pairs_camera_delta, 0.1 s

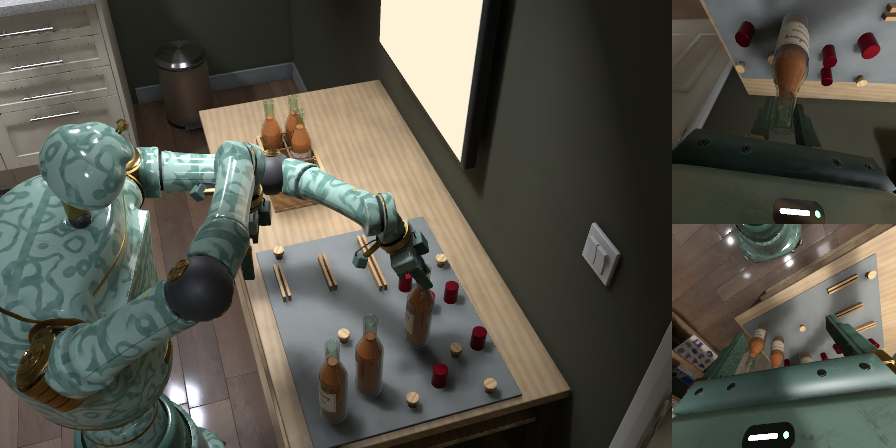R -162 50 1364, 1 72 69, -2 -69 72, 110. L 183 109 1479, 50 61 61, -3 -70 72, 28. Base. Camera 2161, -1 -72 -69

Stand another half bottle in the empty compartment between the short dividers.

R: position x=-1 y=-1 z=+0 rotation rx=+0.0 ry=+0.1 rz=-0.1 | L: position x=-17 y=-39 z=+3 rotation rx=-0.1 ry=+0.4 rz=-0.4 grip=-10 | base forward=+0 left=+0 turn_left=+0.0
